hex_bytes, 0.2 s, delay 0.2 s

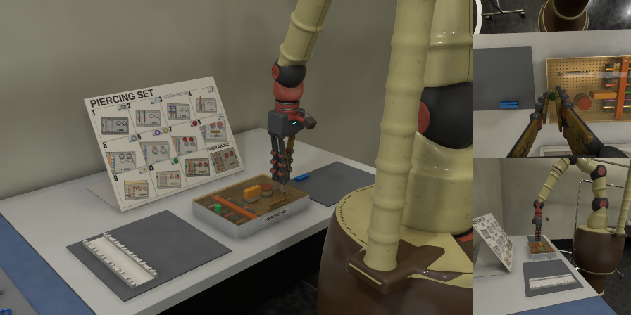R 132 540 1225, 0 100 0, -74 0 -68, 14. Base. Camera 605, 1 37 93, 100 -2 0

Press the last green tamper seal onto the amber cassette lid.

7FE7FB834800800800F0C800800800
